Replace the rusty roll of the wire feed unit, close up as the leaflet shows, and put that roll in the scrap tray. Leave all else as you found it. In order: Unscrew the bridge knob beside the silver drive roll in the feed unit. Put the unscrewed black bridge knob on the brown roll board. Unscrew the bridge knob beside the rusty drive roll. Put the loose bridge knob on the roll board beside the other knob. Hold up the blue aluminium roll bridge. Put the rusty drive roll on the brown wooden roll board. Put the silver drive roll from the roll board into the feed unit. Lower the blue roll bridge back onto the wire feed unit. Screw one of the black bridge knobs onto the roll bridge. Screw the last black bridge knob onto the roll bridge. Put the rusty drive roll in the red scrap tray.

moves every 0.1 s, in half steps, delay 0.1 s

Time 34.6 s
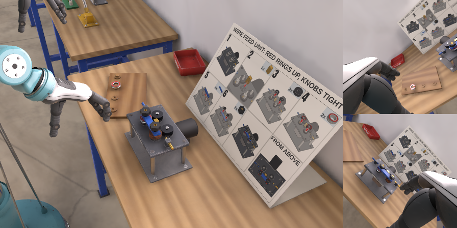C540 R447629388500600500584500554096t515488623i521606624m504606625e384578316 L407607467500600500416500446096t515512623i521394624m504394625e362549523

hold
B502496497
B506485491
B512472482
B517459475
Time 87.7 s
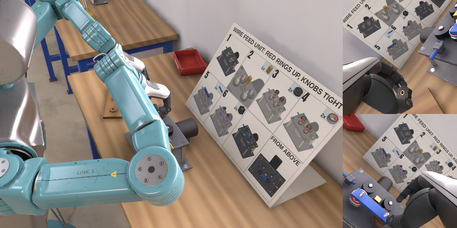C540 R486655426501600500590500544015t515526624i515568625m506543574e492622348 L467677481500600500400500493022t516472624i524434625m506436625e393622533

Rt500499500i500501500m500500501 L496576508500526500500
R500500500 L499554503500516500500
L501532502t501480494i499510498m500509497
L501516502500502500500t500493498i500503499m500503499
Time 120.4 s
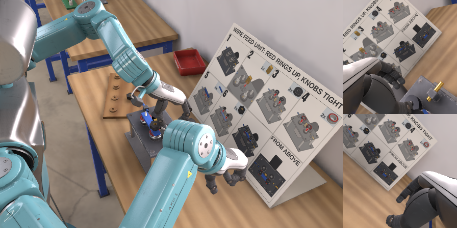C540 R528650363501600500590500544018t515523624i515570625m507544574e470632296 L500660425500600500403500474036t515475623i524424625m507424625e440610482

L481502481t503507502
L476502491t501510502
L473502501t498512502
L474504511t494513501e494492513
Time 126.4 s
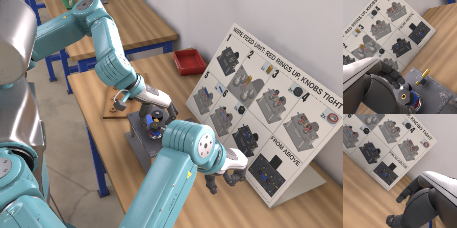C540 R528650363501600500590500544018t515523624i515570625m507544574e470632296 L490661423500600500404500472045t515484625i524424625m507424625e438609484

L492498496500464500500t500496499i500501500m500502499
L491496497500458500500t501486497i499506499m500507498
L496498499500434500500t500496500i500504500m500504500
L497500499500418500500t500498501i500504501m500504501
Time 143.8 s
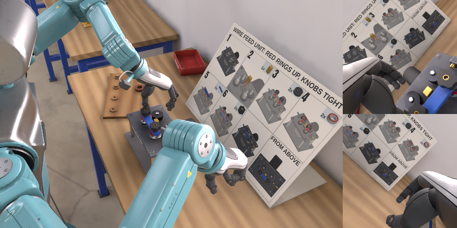C540 R528650363501600500590500544018t515523624i515570625m507544574e470632296 L491661443500600500403500474043t504482623i524424625m506424625e429604499

L500500475t510493500
L491502478t511499501
L482502483t509504502
L475502489t507508502
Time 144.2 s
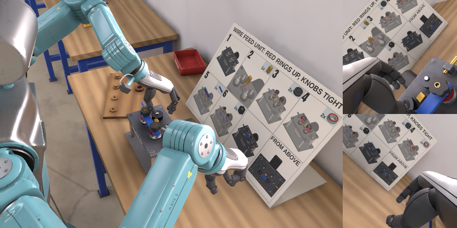C540 R528650363501600500590500544018t515523624i515570625m507544574e470632296 L490661438500600499403500474030t517469622i524424625m506424625e430604497

L472504497t504513502
L461504504t501517502
L455504511t495520502
L468504513t491519502
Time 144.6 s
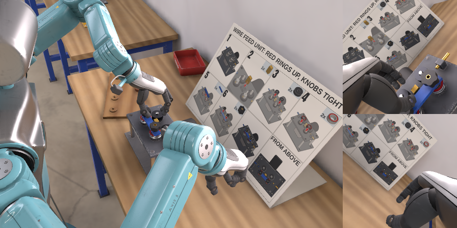C540 R528650363501600500590499544018t515523624i515570625m507544574e470632296 L482661438500600499403500474045t522484624i524424625m506424625e429603499

Lt490512501
Lt495500500
Lt498494500
L498500501500498500500
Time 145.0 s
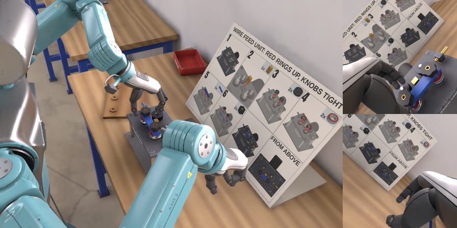C540 R528650363501600500590500544018t515523624i515570625m507544574e470632296 L482661439500600499403500474047t515486625i524424625m506424625e428603500

L496500499500484500500e503486482
L493500498500470500500t500497500i500503500m500503500
L492496496500464500500t500496500i500502500m500502500
L493496498500458500500t501486498i499507499m500506499
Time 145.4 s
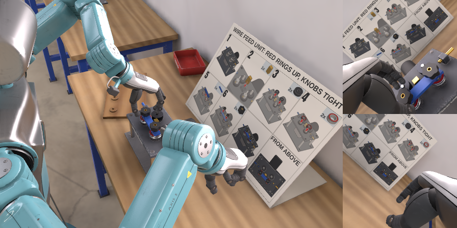C540 R528650363501600500590500544018t515523624i515570625m507544574e470632296 L480661439500600499411500454040t515481625i524426625m506426625e429600495

L496498499501434502500t500496500i500504500m500504500
L497500499501418502500t500496500i500505500m500505500e526490426
L500500500502442499500t500503500i500504500m500504500
L500500500502478499500i500505500m500505500
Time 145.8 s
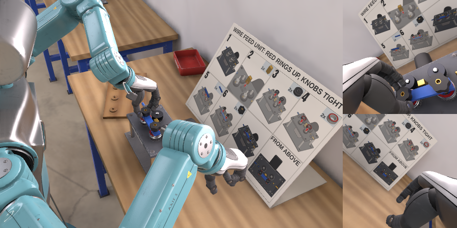C540 R528650363501600500590500544018t515523624i515570625m507544574e470632296 L480661438500600499438500421030t516476624i524432625m506432625e433598483

L501500502500496500500i500505500m500504500
L500500500i500504500m500504500
Li499500500m500505500
L499500498t500498500i500501500m500501500
Lt501484497i499508498m500506497
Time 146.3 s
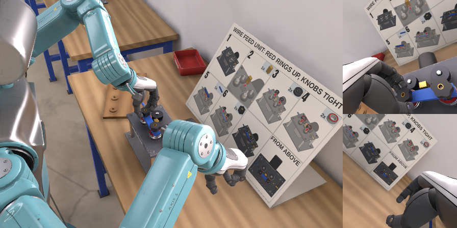C540 R528650363501600500590500544018t515523624i515570625m507544574e470632296 L480661439500600500440500420028t515479624i524435626m506436626e433598483

Lt502471491i498515495m500512494
L499500498500504500500t504464486i497519493m499517492
L500500500500516500500m499517492
L500500500500532500500t504465486i497520492m499519491
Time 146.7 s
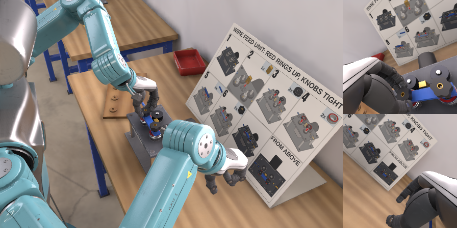C540 R528650363501600500590500544018t515523624i515570625m507544574e470632296 L480661439500600500438500422022t515474623i524436625m506436625e433598484

L500500500500554500500
L500500500500570500500m499518492e476506561
L500500500500576500500
L500500500500578500500
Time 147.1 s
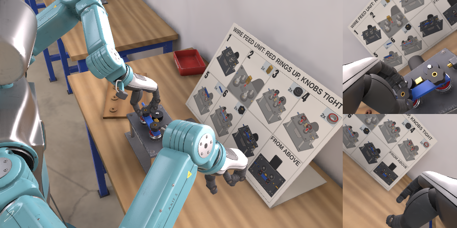C540 R528650363501600500590500544018t515523624i515570625m507544574e470632296 L480661439500600500408500460021t517473624i524437625m505438625e429600496

L500500500498578501500
L500500500500578500500e472530562
L500500500500578500500
L499500498500576500500t498466486m501515493
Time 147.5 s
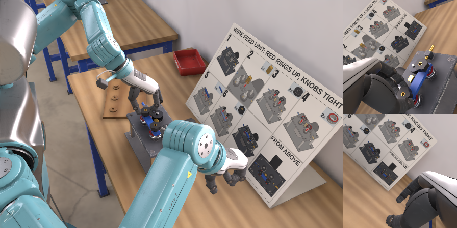C540 R528650363501600500590499544018t515523624i515570625m507544574e470632296 L480661439500600500400500509020t520473624i524437625m504439624e423607509

L500500500499558498500
L498500501499538498500t495466486
L497500499500528500500
L499500498500528500500
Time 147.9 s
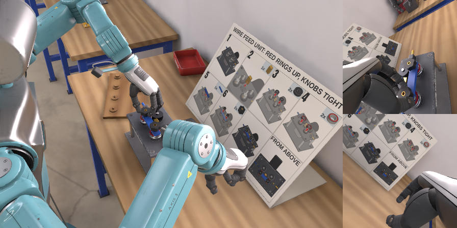C540 R528650363501600500590500544018t515523624i515570625m507544574e470632296 L480661439501600500411501545020t522473624i524436625m504440625e422613514

L500500500500492500500t493466486
hold
hold
Lt493466485
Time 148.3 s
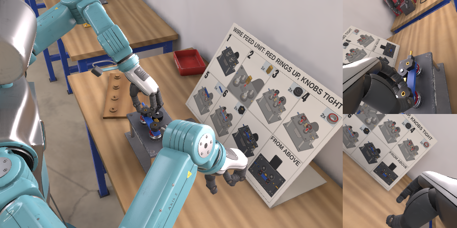C540 R528650363501600500590499544018t515523624i515570625m507544574e470632296 L480661439500600499410501544020t520473624i524436625m504439625e422612513

hold
Lt495479493i498513496m501510495
L501498502t499496499i500502499m500502499
Lt500501500i500499500m500499500
L500498500t500501500i500499500m500499500
L500490500t499501500i500499500m500498500
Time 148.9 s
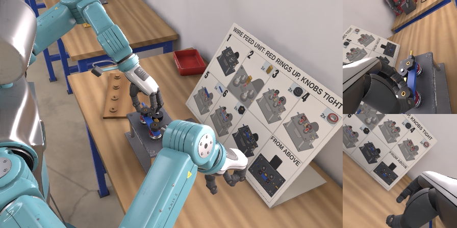C540 R528650363501600500590500544018t515523624i515570625m507544574e470632296 L480660439500600500410501544024t521475624i524434625m504438625e422612513

L500474500t499502500i500498500m500498500
L497464509500496500500t498506500i500493500m500491500
L493466530500488500500t497508500i500490500m501488500
L491476556500480500500t496502500i500496500m502494500
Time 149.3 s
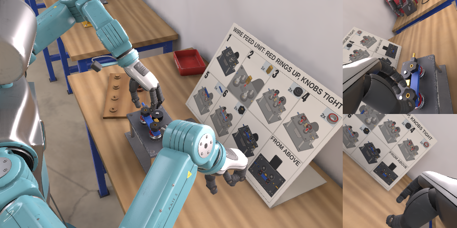C540 R528650363501600500590499544018t515523624i515570625m507544574e470632296 L480654441501600500409501541037t519480624i524428626m504429625e419610514

L486488585500474500500t497503500i500496500m502494500e446496541
L483498602500470500500e434504549
L481500609500470500500e430510548
L481502609501470502500t499501500e430514544
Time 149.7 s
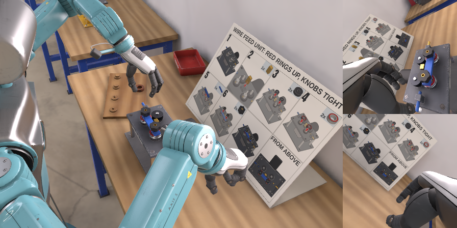C540 R528650363501600500590500544018t515523624i515570625m507544574e470632296 L477653459501600499403501523044t516483624i524424626m506424625e406611524

L481500609501470502500e434516536
L481500609501468502500i499499500m500499500e435516532
L481504609500468500500
L483514607502466499500t500501500i500499500
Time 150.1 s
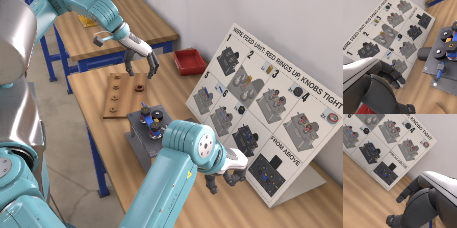C540 R528650363501600500590499544018t515523624i515570625m507544574e470632296 L472653485501600499400501498045t515483624i524423625m506423625e391615532

L481532603503462501500
L485550594501460502500i500499500
L488570580500460500500
L491586562502460499500e485526507
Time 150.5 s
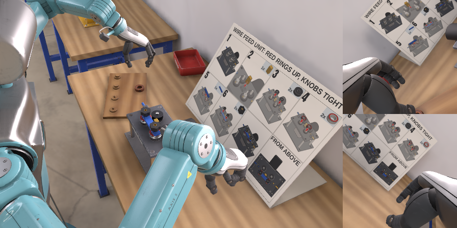C540 R528650363501600500590499544018t515523624i515570625m507544574e470632296 L469663505500600499405500469047t515484624i524422625m506422625e382622536

L494594540502462499500
L496588520502470499500
L499570509501478502500
L501544502500486500500
